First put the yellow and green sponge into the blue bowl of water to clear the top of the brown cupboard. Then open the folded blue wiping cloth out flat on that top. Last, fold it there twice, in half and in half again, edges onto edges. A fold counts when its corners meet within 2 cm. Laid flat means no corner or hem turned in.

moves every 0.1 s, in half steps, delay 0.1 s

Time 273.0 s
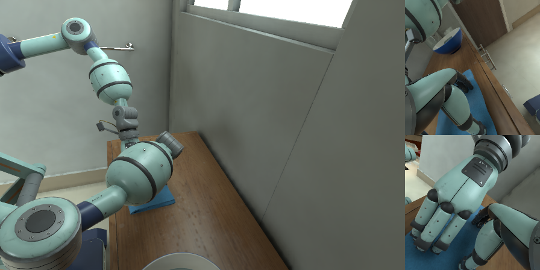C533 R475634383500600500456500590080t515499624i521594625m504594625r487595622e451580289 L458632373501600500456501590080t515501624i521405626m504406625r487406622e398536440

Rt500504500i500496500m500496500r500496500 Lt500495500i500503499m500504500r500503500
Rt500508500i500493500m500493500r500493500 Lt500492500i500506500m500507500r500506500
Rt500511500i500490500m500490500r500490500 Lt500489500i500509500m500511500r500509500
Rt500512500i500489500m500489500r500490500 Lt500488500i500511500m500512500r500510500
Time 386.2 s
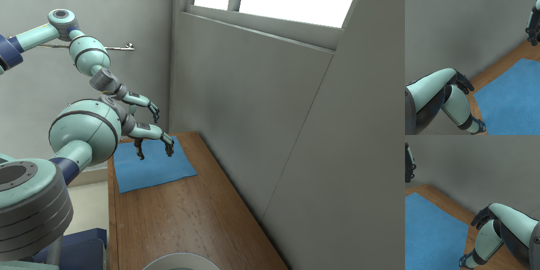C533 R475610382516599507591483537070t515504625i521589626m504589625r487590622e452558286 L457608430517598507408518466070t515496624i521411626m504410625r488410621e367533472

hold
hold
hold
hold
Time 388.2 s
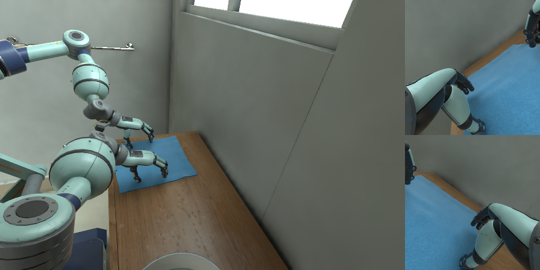C533 R472632379524597510589474537070t515504624i521589626m504589625r487590622e452572285 L453631425524597510411526463069t515495625i521411626m504410625r488410621e376550471

hold
R495500497 Lt501501500
R486500494e501498508 L488500495
R474502490 L476500491
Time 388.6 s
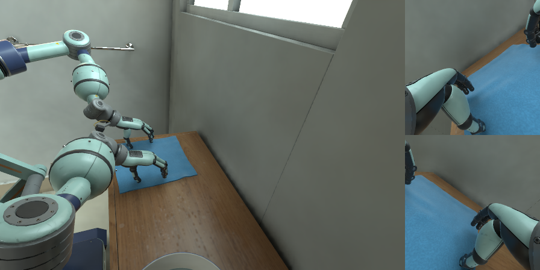C533 R471632379524597510589474537069t515505625i521589626m504589625r487590622e452572285 L453631425524597510411526463069t515495624i521411626m504410625r488410621e376550471

R467500488 L469500487t500502500
R464500486 L467500488t500503500
R464502486t500497500 L469500487
R464502486 L469500487
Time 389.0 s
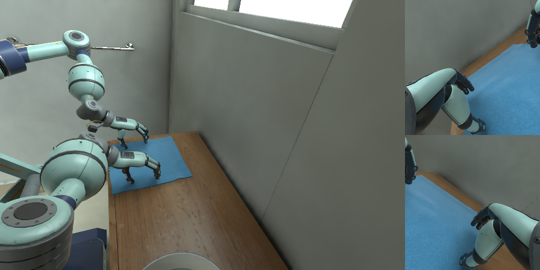C533 R465632376524597510589474537068t515506625i521589626m504589625r487590622e451572284 L448631423524597510411526463069t515495625i521411626m504410625r488410621e376551472

R464500486t500496499 L468500485
R466500486t500495499 L469500487e502504499
R468502485t500495499e501502502 L471500488t500503499e505502496
R470500486t500496500 L473498488499502498500
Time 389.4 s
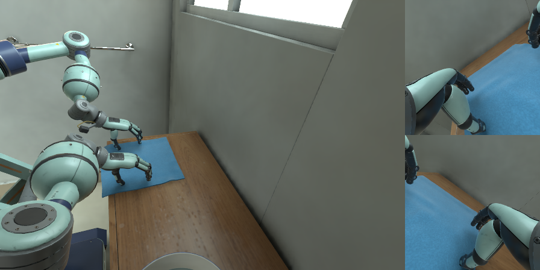C533 R458632374524597510589474537069t515505624i521589626m504589625r487590622e451574283 L442631420524597510411526463069t515495625i521411626m504410625r488410621e375551473

R479486488506498494500 L479484492499502492500
R488472489513498487500t500496500 L485472499499502484500
R492464488518496484500t500499500 L485464500498504475500t500500501e472516524
R487464487521494481500t500502500 L480466498497506472500t500498501e465534528
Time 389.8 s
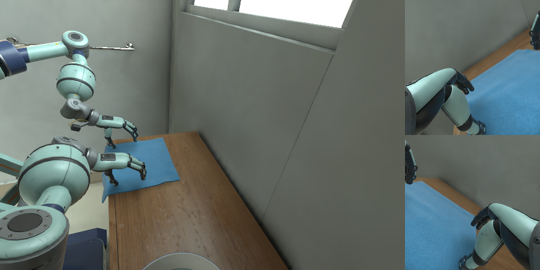C533 R455628372529594516587467536073t515501624i521589626m504589625r487590622e451574281 L438627419532594509413533464072t515498624i521411626m504410625r488410621e373552474

R483476487524492477500 L476474497498508467500e461550529
R481488485526490475500 L475486495499510465500e462558527
R479494486525488473500t500501500 L475492495498512463500
R478496484525488473500 L475494493498512463500
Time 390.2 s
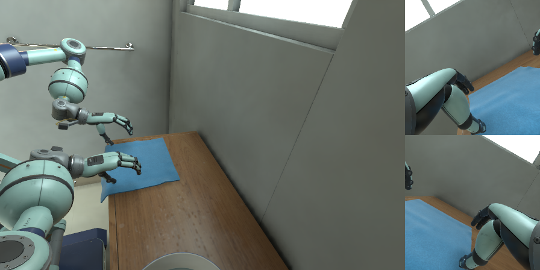C533 R453623370542584534578447533071t515503624i521589626m504589625r487590622e448577273 L435622419554584505421553469070t515496625i521411626m504410625r488410621e365560480

R478496484526488475500e481526468 L475494493498510463500e447576517
R476498485526488475500e483524472 L473498494500510462500e440584517
R475498487527488472500 L471498495500510462500e445572511
R470500485525488473500 L468500491498512463500e448558508
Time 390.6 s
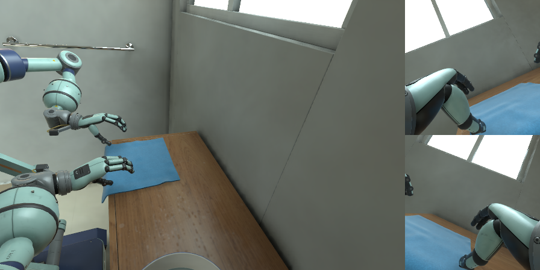C533 R449622367552567553564428528071t515504624i521589626m504589625r487590622e444583265 L430620418575567500435572475070t515496625i521411626m504410625r488410621e354575484

R460502479524486476500 L458502486500514466500e447552505
R450504476522486476500 L448504481502516468500e448546502
R453504479517488480500 L452502482502512474500e460536500
R466502486510490486500e484520484 L465502488500508481500e476520497
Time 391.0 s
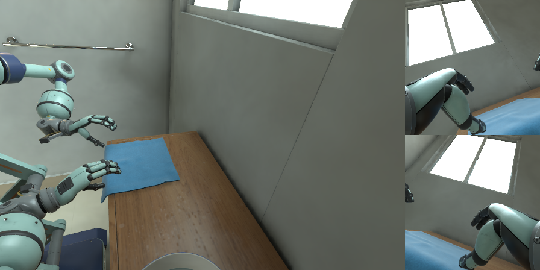C533 R441621363557547567548414520071t515504624i521589626m504589625r487590622e440590260 L422620415588547492452586480070t515496625i521411626m504410625r488410621e342587485

R483502493506496494500 L483504493e493512498
L494502496501502497500e502502499
Le506496500
hold
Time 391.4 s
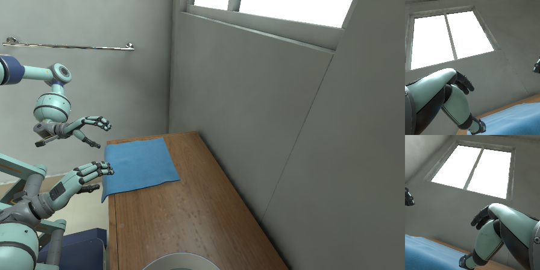C533 R438622362557542570544412517071t515504624i521589626m504589625r487590622e437594258 L419620414590542490456588482070t515496625i521411626m504410625r488410621e338590485

hold
hold
hold
R505504482499498498500 L491504518499500498500
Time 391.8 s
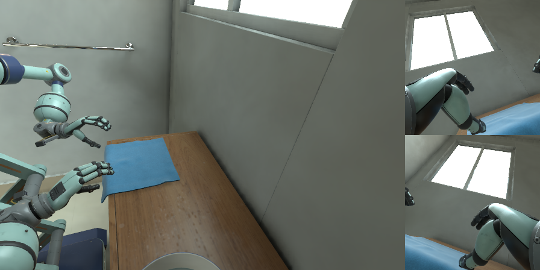C533 R438622362557542570544412517071t515504624i521589626m504589625r487590622e437593258 L419620414590542490456588482070t515496625i521411626m504410625r488410621e338590485

R512510467501498496500e481488460 L484508537501500496500
R519518456503500495500e471492450 L478516549503500495500e443488512
R519524456503500495500 L479522547
R515534470 L485534538501500497500
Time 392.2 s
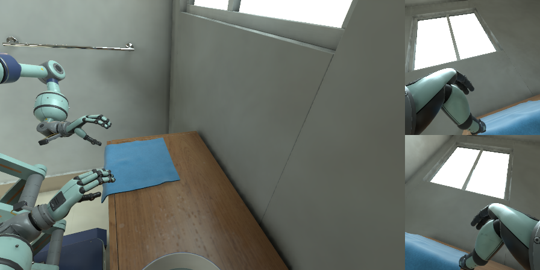C533 R441624355558540571542411517071t515504624i521589626m504589625r487590622e433592251 L416623422591540490459589483070t515496625i521411626m504410625r488410621e330588487

R510542486 L494540521
R508546498 L499548511
R504546501 L501548504
R503540501 L500542500
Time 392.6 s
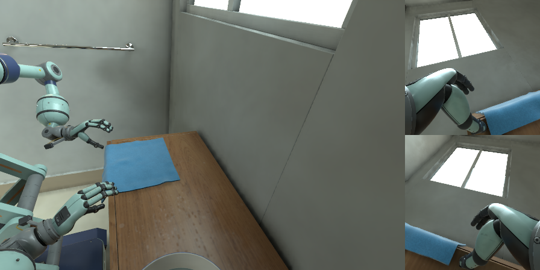C533 R444633353558539571541410517071t515504624i521589626m504589625r487590622e431594249 L416632426591539490460590483070t515496625i521411626m504410625r488410621e327590487

R502532499 L500534500
R500520500e510508518 L499522498
Re511502513 Le518502496
hold
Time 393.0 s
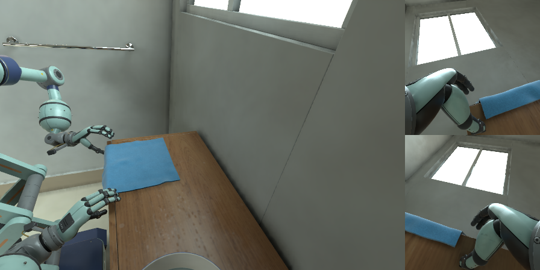C533 R444640353558539571541410516071t515504624i521589626m504589625r487590622e431597251 L416638426591539491460590483070t515496625i521411626m504410625r488410621e329594485

hold
hold
hold
hold
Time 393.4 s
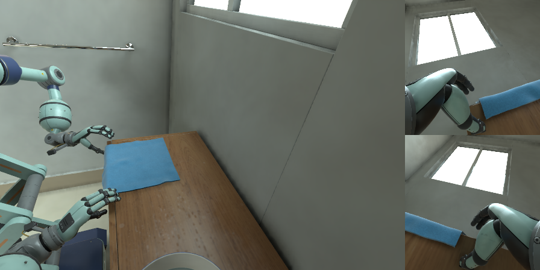C533 R444639353558539571541410517071t515504624i521589626m504589625r487590622e431597252 L416638426591539491460590483070t515496625i521411626m504410625r488410621e330594485

L499500498
hold
hold
hold
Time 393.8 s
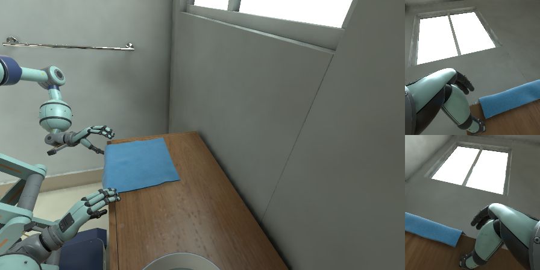C533 R444639353558540571541410517071t515504624i521589626m504589625r487590622e431597252 L416638426591539491460590483070t515496625i521411626m504410625r488410621e330594485

hold
L497498499
hold
hold
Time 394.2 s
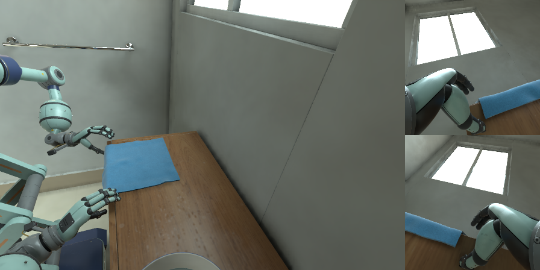C533 R444639353558540571541410517071t515504624i521589626m504589625r487590622e431597252 L416638426591539491460590483070t515496625i521411626m504410625r488410621e330594485

hold
hold
hold
hold
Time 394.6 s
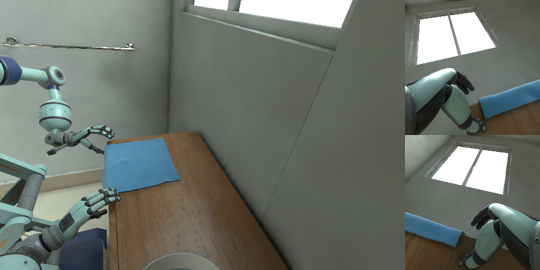C533 R444639353558540571541410517071t515504624i521589626m504589625r487590622e431597252 L416638426591539491460590483070t515496625i521411626m504410625r488410621e330594485

R494502508 L503508497
R491504518 L510516491
R489504531 L517512480
R486502540 L520504470
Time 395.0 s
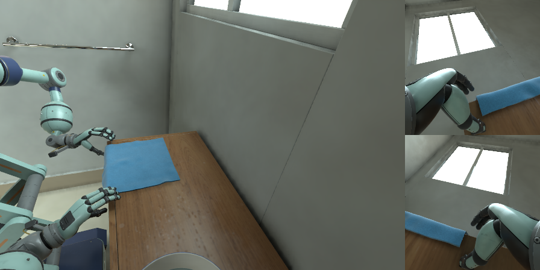C533 R443640356558540571541410517071t515504624i521589626m504589625r487590622e432599253 L418640425591539491460590483070t515496625i521411626m504410625r488410621e332595484

R482498543e518520549 L518500465
R481496540 L514498464
R487492525 L507492477
R494490508 L501486489
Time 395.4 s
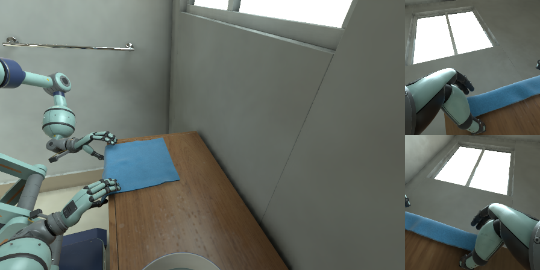C533 R440640364558540571541410517071t515504624i521589626m504589625r487590622e434603261 L422640418591539491460590483070t515496625i521411626m504410625r488410621e338600482

R497488499 L497486497
R495488497 L496488499
R493486498 L493488498e509490503
R491484497 L491488497
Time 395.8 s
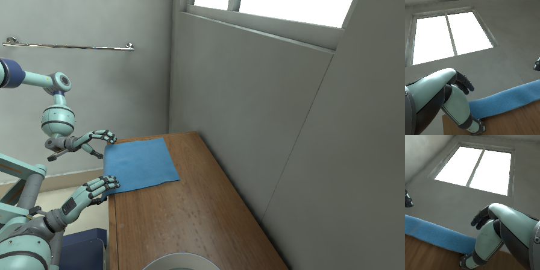C533 R440638365558540571541410517071t515504624i521589626m504589625r487590622e434603262 L422638418591539491460590483070t515496625i521411626m504410625r488410621e338599482

R490484495 L488488495
R488482495 L487484494
R489480497 L488480495
R491478499 L491476497
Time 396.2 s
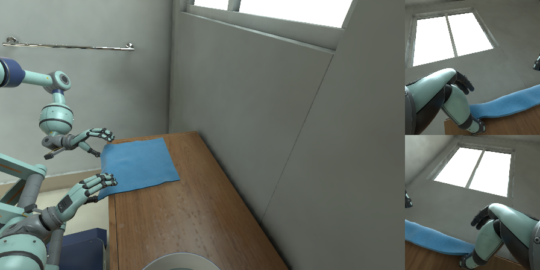C533 R438634364558540571541410517071t515504624i521589626m504589625r487590622e434602260 L420635417591539491459590483070t515496625i521411626m504410625r488410621e337598482

R497480499 L495476497
R500482500 L499478498
R503488501 L504484501
R505492503 L508490504
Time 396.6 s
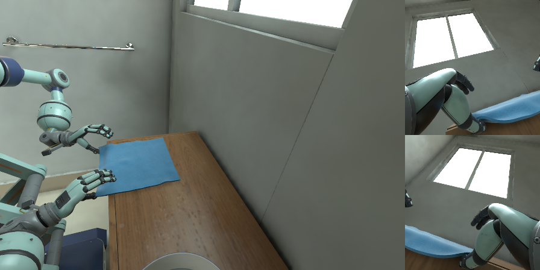C533 R438630364558540571541410517071t515504624i521589626m504589625r487590622e434601259 L419631417591539491459590483070t515496625i521411626m504410625r488410621e335596483

R507494502 L508494504
R507496502 L507496502
L504498501
hold
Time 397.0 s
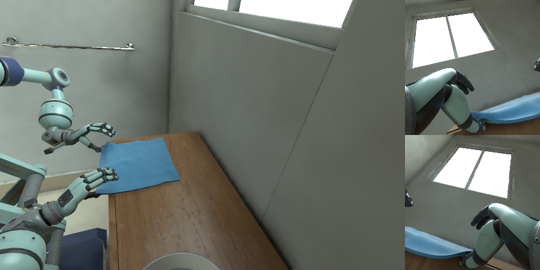C533 R440630364558540571541410517071t515504624i521589626m504589625r487590622e435600259 L421630417591539491459590483070t515496625i521411626m504410625r488410621e336595484

hold
hold
hold
hold
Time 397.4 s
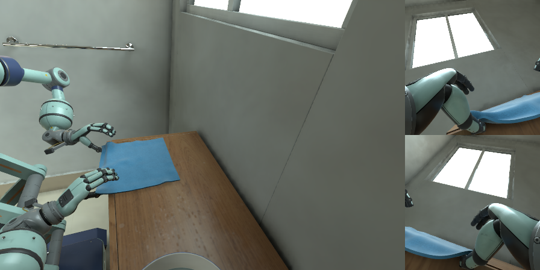C533 R440630364558540571541410517071t515504624i521589626m504589625r487590622e435600259 L421630417591539491460590483070t515496625i521411626m504410625r488410621e336595484

hold
hold
R496500499t500503500i500499500m500498500r500499500 L493496498
R496502499t500507500i500496500m500495500r500496500 L491492497
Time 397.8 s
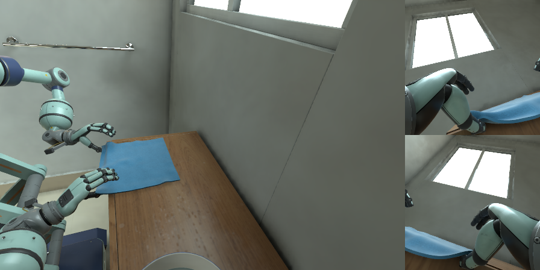C533 R440630364558540571541410517071t515504624i521589626m504589625r487590622e435600259 L421630417591539491460590483070t515496625i521411626m504410625r488410621e336595484

R496504499e508498512 L490490495
R495504497t500506500i500496500m500495500r500496500 L491488492
R495502497t500505500i500495500m500495500r500496500 L493488492
R495502497t500505500m500495500r500495500 L497488490e516494499
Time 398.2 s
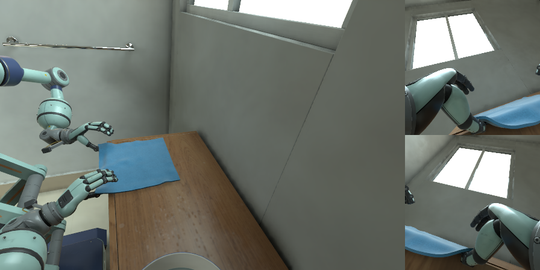C533 R440631364558539571541410517058t515511624i521585626m504583625r487586622e435600259 L420628416591540491459590483070t515496625i521411626m504410625r488410621e335595484

R495502497t500504500i500495500m500495500r500495500 L502492487
R495504497t500504500i500495500m500495500r500495500 L508494485
R495504497t500504500i500495500m500495500r500495500 L510498486
R496502499i500495500m500495500r500495499 L511498488
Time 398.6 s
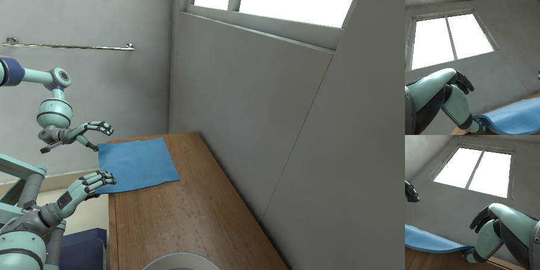C533 R439631364558539571541410517047t515516624i521578626m504577625r487579622e435600259 L421626414591539491460590483070t515496625i521411626m504410625r488410621e337595484

R494502500t500503500i500495500m500495500r500494499 L507498489
R493504498t499503500i500494500m500495500r500495500 L506498494
R495504497t499503500i500494500m500495500r500495500 L503500503
R495504497t500503500i500494500m500495500r500495500 L501500510
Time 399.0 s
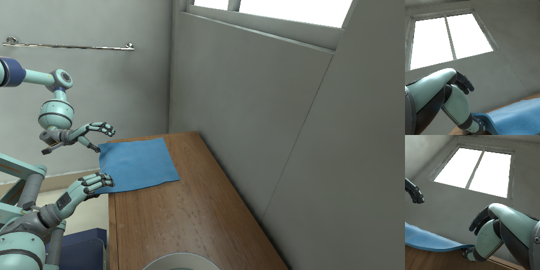C533 R438632364558540571541410517036t515520624i521572626m504571625r487573622e434601260 L423626413591539491460590483070t515496625i521411626m504410625r488410621e340596483

Rt500504500i500494500m500495500r500495500 L497500516
R495502497t500504500i500494500m500495500r500495500 L495498518
R495502497t500504500i500494500m500495500r500495500 L495498516
R495504497t500504500i500494500m500495500r500495500 L494498514
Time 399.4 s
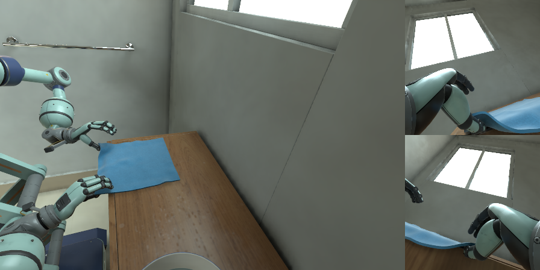C533 R438633363558540571541410517025t515524624i521564626m504564625r487567621e434601260 L423626416591539491459590483070t515496625i521411626m504410625r488410621e337594484

R496502499t500504500i500494500m500495500r500495500 L495500510
R496502499t500504500i500494500m500495500r500495500 L496500506
R496502499t500504500i500494500m500495500r500495500
R495504497t500505500i500494500m500495500r500495500
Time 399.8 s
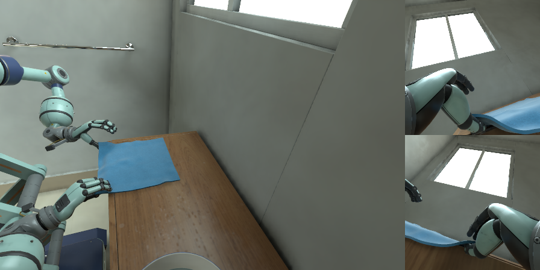C533 R437634363558540571541410517014t515528624i521557626m504558625r487560622e434602260 L423626418591539490460590483070t515496625i521411626m504410625r488410621e335593485

R495504497t500505500i500493499m500495500r500495500
R495502497t500505500i500493499m500495500r500495500
R493502498t500505500i500494499m500495500r500495500
Rt500505500m500495500r500495500
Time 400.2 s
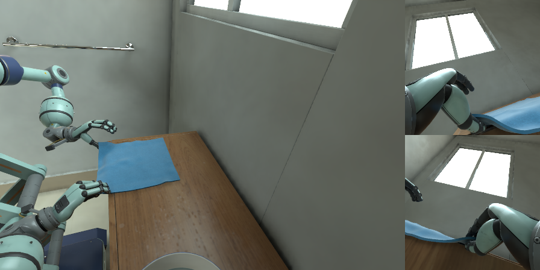C533 R437635363558539571541410517003t515533625i521550625m504552626r487554622e434602260 L423626418591539491460590483070t515496625i521411626m504410625r488410621e335593485

R496502499t500506500m500495500r500495500
Rt500504499m500499499r500495500
Rt502519494i498490496m500495497
Rt504534485i497482491m501490494
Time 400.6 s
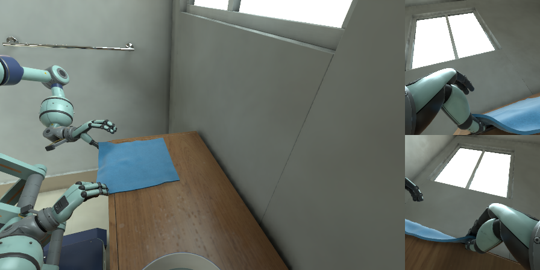C533 R436635363558540571541410517000t515534625i522549625m504549626r487548622e433603260 L423626418591539491460590483070t515496625i521411626m504410625r488410621e335593485

Rt506542478i497476487m501487493
hold
Rm501488493
hold
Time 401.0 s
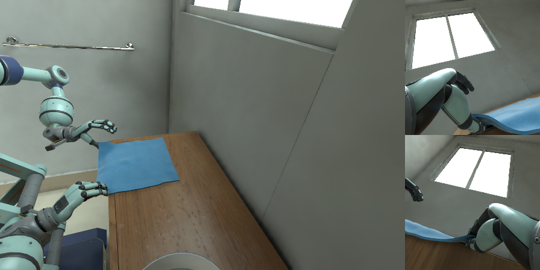C533 R436635363558540571541410517000t515537625i521548625m505548625r487547622e433603260 L423626418591539491460590483070t515496625i521411626m504410625r488410621e335593485

hold
hold
hold
hold
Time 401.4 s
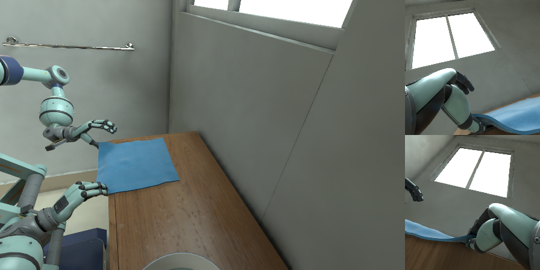C533 R436635363558540571541410517000t515537625i521548625m504548625r487547622e433603260 L423626418591539491460590483070t515496625i521411626m504410625r488410621e335593485

hold
hold
hold
hold
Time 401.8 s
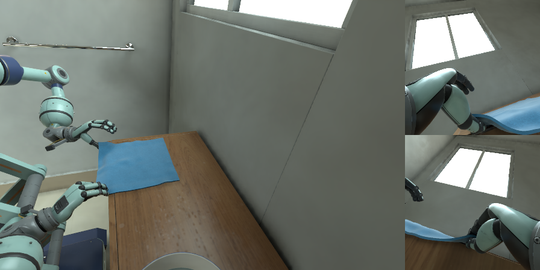C533 R436635363558540571541410517000t515537625i521548625m504548625r487547622e433603260 L423626418591539491460590483070t515496625i521411626m504410625r488410621e335593485

L497500499t500499500i500501500m500502500r500503500
L495504497t500496500i500503500m500505500r500505500
L495506497i500503500m500505500r500505500
L495506497t500496500i500504500m500505500r500505500
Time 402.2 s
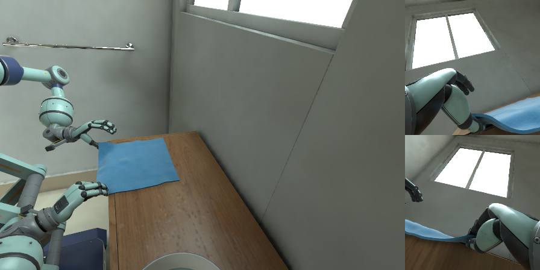C533 R436635363558540571541410517000t515537625i521548625m504548625r487547622e433603260 L422627418591539491460590483065t515494625i521413626m504414625r488414621e335593485

L495504497t500496500i500504500m500505500r500505500
L493504498i500504500m500505500r500505500
L493504498t500496500i500504500m500505500r500505500e515498500
L495506497t500496500i500505500m500505500r500505500
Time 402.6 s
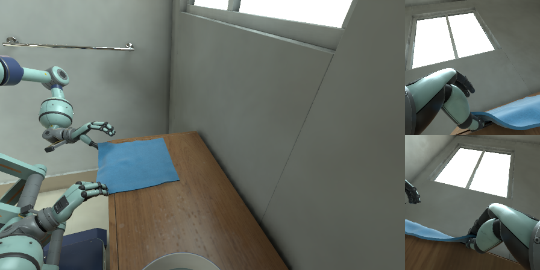C533 R436635363558540571541410517000t515537625i521548625m504548625r487547622e433603260 L422628418591539491459590483056t515490625i521418626m504420625r488420621e335594484

L496504495t500496500i500505500m500505500r500505500
L494504496t500496500i500505500m500505500r500505500
L493504498t500496500i500506500m500505500r500505500
L493504498t500495500i500506500m500505500r500505500
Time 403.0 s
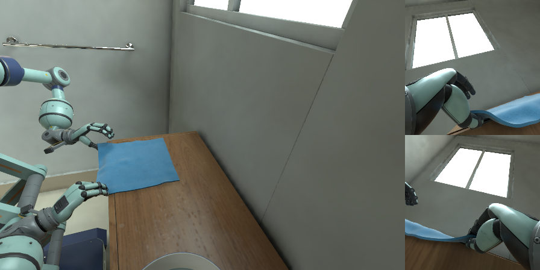C533 R436635363558540571541410517000t515537625i521548625m504548625r487547622e433603260 L421629417591539491460590483045t515485625i521424626m504426625r488426622e336594484

L495504497t500495500i500506500m500505500r500505500
L495506497t500495500i500506500m500505500r500505500
L495506497t500495500i500506500m500505500r500505500
L495504497t500495500i500507500m500505500r500505500
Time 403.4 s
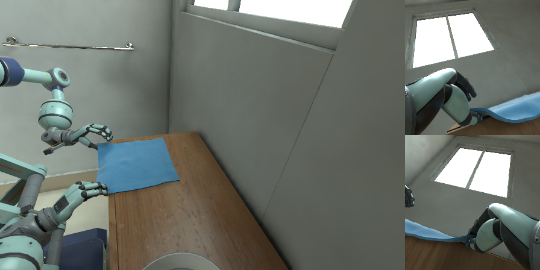C533 R436635363558540571541410517000t515537625i521548625m504548625r487547622e433603260 L420630417591539491460590483032t515479625i521431626m504432625r488433621e336595484

L495504497t500494500i500507500m500505500r500505500
L495504497t500494500i500507500m500505500r500505500
L495504497t500494500i500507500m500505500r500505500
L493506498t500494500i500507500m500505500r500505500
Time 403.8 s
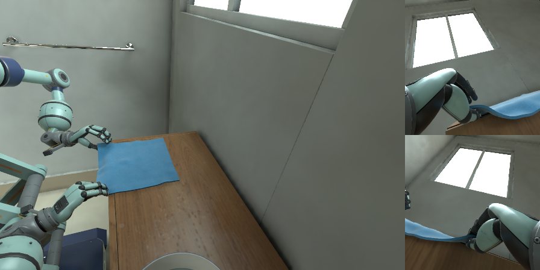C533 R436635363558540571541410517000t515537625i521548625m504548625r487547622e433603260 L420631417591539491460590483018t515473625i521440626m504438625r488439622e336596484

L493506498t500494500i500507500m500505500r500505500
L495504497t500494500i500507500m500505500r500505500
L495504497t500494500i500508499m500506500r500505500
L495504497t499494500i500507498m500506500r500505500
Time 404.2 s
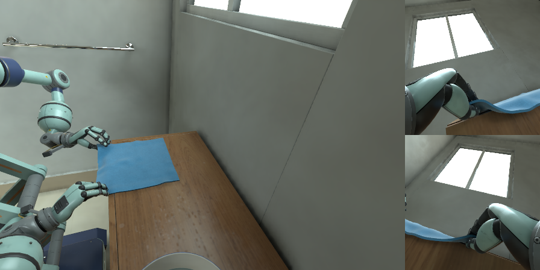C533 R436635363558540571541410517000t515537625i521548625m504548625r487547622e433603260 L419633417591539491460590483004t516466625i521448626m504445626r488445622e336597483

L495504497t499493499m500506499r500505500
R500496500 Lm500506499r500505500
R509482503497500505500 L505486503499500504500t501481494i498511496m500506497r500504500
R519464507496500508500 L517466507497500509500t503467486i497519492m501510495
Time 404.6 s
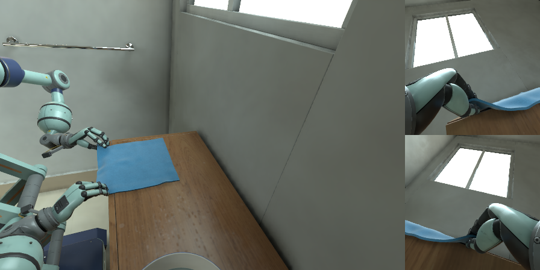C533 R437635363558540571541410517000t515537625i521548625m504548625r487547622e433603260 L419633417591540491459590483001t515465626i522449626m504449626r488451622e336597483

R524454509495500510500e518458498 L525454511495500510500t505456476i496525487m501513492
R526452510495500512500 L526454510495502512500t505457477
R529456512495500516500 L529458512495500516500m500512493
R529462512492500520500 L530464514492500521500e510454511
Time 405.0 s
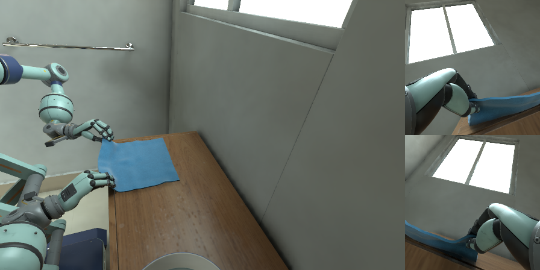C533 R443626365554547570548415520000t515537625i521548625m504548625r487547622e436596258 L424625419587547489451585480000t517463625i522450625m508449626r488453622e334591486

R536460514490502526500 L535464516490500526500
R543460516487502531500 L541464516487500531500t504459477i496525487m501512494
R543464518486500534500e522432503 L543468518486500534500
R543472518486500534500e521434508 L542474518486500534500
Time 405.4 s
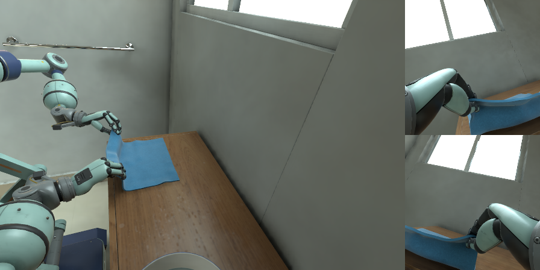C533 R451619369543563565565428526000t515537625i521548625m504548625r487547622e439586256 L432618422576563484435571473000t516462625i522450626m503453624r488453622e335580488

R543478516486500536500e518438509 L540480519486500536500
R540482514486500536500e515442514 L537486517486500536500t504459477
R536488514486500536500e516442516 L535492516486500536500
R536492514484500537500 L534496514486500536500
